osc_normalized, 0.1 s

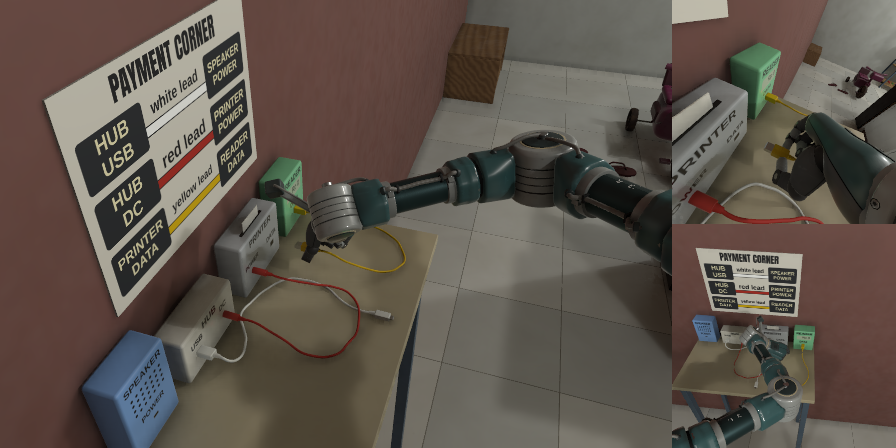R 663 -296 37, 33 4 -94, 12 -99 -1, 4, tips 18 32 107, 18 59 109, 6 45 62, -10 42 56, -22 41 51. Base. Camera 286 395 702, 34 -72 -61, -90 -43 0

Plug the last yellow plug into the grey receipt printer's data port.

[0.008, 0.002, -0.009, 0.000, 0.000, 0.000, 1.00, 0.000, 0.000, 0.000, 0.000, 0.000, 0.000, 0.000, 0.000, 0.000, 0.000, 0.000, 0.000, 0.000, 0.000, 0.000, 0.000, 0.000, 0.000]
